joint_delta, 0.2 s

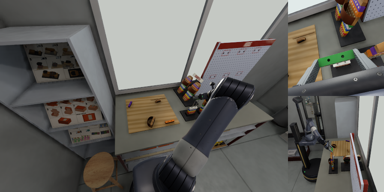R joints 56 52 64 43 49 -81, 513 -459 265, 62 0 -79, 1 -100 1, 85. Torso joints 592. Base. Head -12 43. Camera 22 135 843, 72 -15 -68, -20 -98 0

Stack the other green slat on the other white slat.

R499508502506492491489
